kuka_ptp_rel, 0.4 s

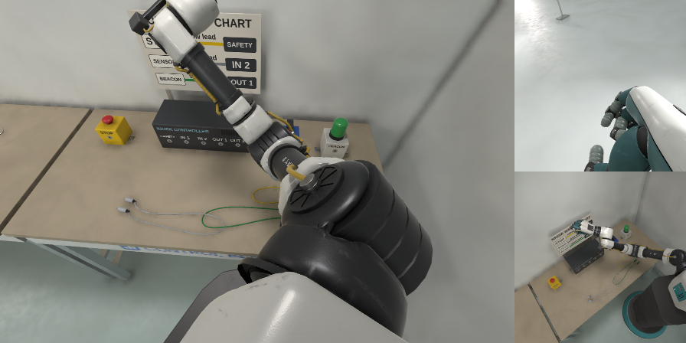R joints 38 37 99 3 -30 14, 622 -465 594, 90 -34 -29, 35 13 93, 15, tips 17 26 107, 17 68 108, 6 43 74, -10 40 66, -21 39 60. Torso joints 433. Base. Head -57 53. Camera 34 -67 727, 33 -50 -80, -84 -55 0

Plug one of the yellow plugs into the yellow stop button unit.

PTP_REL {A1 -4.55, A2 4.12, A3 -1.64, A4 -5.87, A5 13.57, A6 2.26}
GRIP(14.4)
